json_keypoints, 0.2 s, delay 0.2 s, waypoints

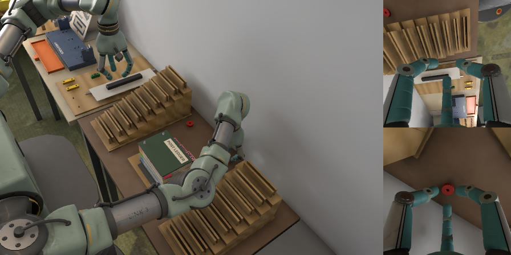R 660 -99 36, 9 0 -100, -15 99 -2, 36, tips 0 -26 147, 23 13 147, -22 13 146. L 447 257 234, 0 0 -100, -94 -33 0, 36, tips 0 26 146, 23 -13 146, -22 -13 147. Base. Camera 136 -542 870, 43 53 -73, 81 -58 5
{"right": {"points": [649.4, -98.7, 155.2, 664.5, -126.7, 36.1, 655.9, -71.6, 35.2], "thumb": [0.0, -25.5, 146.9], "index": [22.6, 13.1, 146.6], "middle": [-22.4, 13.2, 146.5]}, "left": {"points": [447.1, 257.0, 353.9, 420.9, 247.6, 233.9, 473.6, 265.9, 234.0], "thumb": [0.0, 25.9, 146.4], "index": [22.7, -13.1, 146.5], "middle": [-22.1, -13.1, 147.0]}, "base": [0.0, 0.0, 0.000]}

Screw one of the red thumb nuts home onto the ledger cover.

{"right": {"points": [649.8, -97.2, 127.3, 664.8, -126.1, 8.4, 656.2, -70.5, 7.2], "thumb": [0.0, -25.8, 147.0], "index": [22.0, 13.2, 146.6], "middle": [-22.0, 13.4, 146.5]}, "left": {"points": [447.2, 257.1, 353.4, 421.0, 247.7, 233.4, 473.7, 266.0, 233.4], "thumb": [0.0, 25.9, 146.3], "index": [22.8, -13.1, 146.4], "middle": [-22.1, -13.2, 146.9]}, "base": [0.2, -0.1, 0.000]}
